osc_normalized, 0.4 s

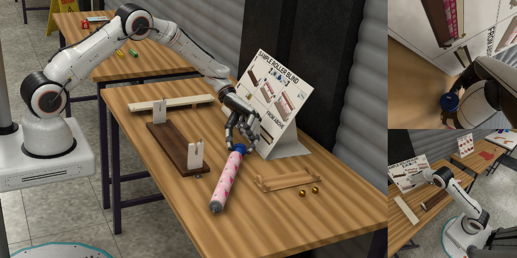R 697 -127 31, -43 -55 -72, 78 -63 1, 25, tips 21 34 176, 21 96 178, 9 64 89, -14 61 80, -31 59 73. Base. Camera -97 -1379 879, 38 79 -47, 91 -41 5

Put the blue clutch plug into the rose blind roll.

[-0.045, -0.014, 0.008, -0.022, 0.000, 0.016, 0.86, 0.000, 0.000, 0.000, 0.000, 0.000, 0.000, 0.000, 0.000, 0.000, 0.000, 0.000, 0.000, 0.000, 0.000, 0.000, 0.000, 0.000, 0.000]
